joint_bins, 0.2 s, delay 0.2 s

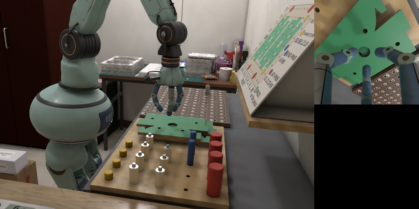R joints 23 19 122 4 36 -134, 374 -152 987, -1 1 -100, -31 95 2, 36, tips 0 -26 147, 22 13 147, -22 13 147. Torso joints 320. Base. Camera 500 -1054 1311, -17 93 -32, 98 19 3

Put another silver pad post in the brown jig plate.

147 135 120 129 130 108 65 128 128 128 128 128 128 128 128 128 128 128 128 128
